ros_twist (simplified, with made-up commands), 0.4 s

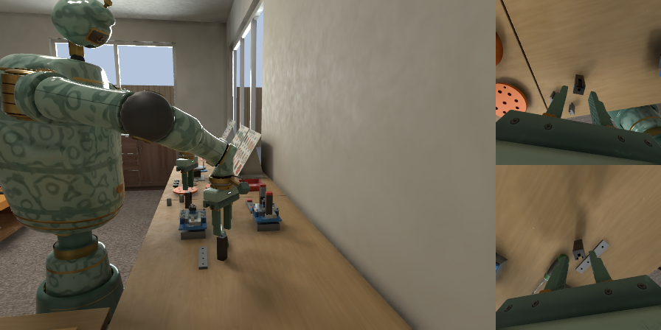R 470 -159 875, 0 0 -100, -58 -81 0, 40. L 336 289 877, 0 0 -100, -37 -93 0, 40. Base. Camera 455 -958 1216, 11 97 -20, 99 -11 1

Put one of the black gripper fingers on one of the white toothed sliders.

right_twist: {linear: {x: 0.000, y: 0.000, z: 0.000}, angular: {x: 0.00, y: 0.00, z: 0.00}}
right_gripper: {position: 0.040}
left_twist: {linear: {x: -0.001, y: -0.001, z: -0.014}, angular: {x: -0.01, y: 0.00, z: 0.03}}
left_gripper: {position: 0.040}
cmd_vel: {linear: {x: 0.000, y: 0.000}, angular: {z: 0.000}}
